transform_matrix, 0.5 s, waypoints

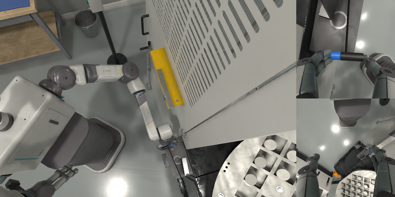R 328 -72 656, 0 0 -100, 0 100 0, 126, tips 0 -75 146, 12 74 147, -12 74 147. L 595 269 6, 27 -20 -94, -61 -79 -1, 73, tips 0 49 145, 12 -41 147, -12 -41 147. Camera 519 156 1270, -15 26 -96, 87 49 -1
right matrix: -1.000 0.001 0.002 0.328 0.001 1.000 0.000 -0.072 -0.002 0.000 -1.000 0.656; gripper: 0.126; thumb: 0.000 -0.075 0.146; index: 0.012 0.074 0.147; middle: -0.012 0.074 0.147
left matrix: 0.746 -0.608 0.273 0.595 -0.574 -0.794 -0.202 0.269 0.339 -0.006 -0.941 0.006; gripper: 0.073; thumb: 0.000 0.049 0.145; index: 0.012 -0.041 0.147; middle: -0.012 -0.041 0.147

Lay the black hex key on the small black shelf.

right matrix: -1.000 0.001 0.001 0.328 0.001 1.000 0.000 -0.072 -0.001 0.000 -1.000 0.656
left matrix: 0.746 -0.608 0.273 0.600 -0.573 -0.794 -0.202 0.269 0.340 -0.006 -0.940 -0.006; gripper: 0.066; thumb: 0.000 0.047 0.145; index: 0.012 -0.040 0.147; middle: -0.012 -0.040 0.147
